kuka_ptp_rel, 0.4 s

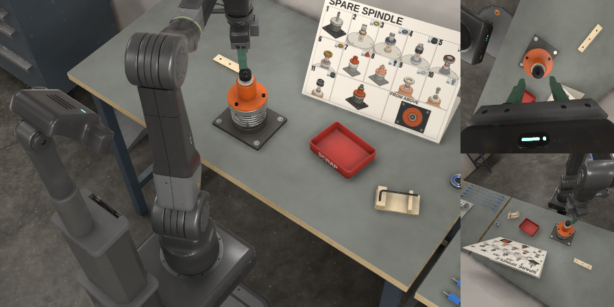R joints -26 15 80 0 85 79, 462 127 264, 0 0 -100, 79 61 0, 50. Torso joints 421. Base. Camera -405 -671 1349, 43 45 -78, 64 -77 -9

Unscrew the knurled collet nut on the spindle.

PTP_REL {A1 0.10, A2 0.77, A3 1.80, A4 0.14, A5 -2.47, A6 42.39}
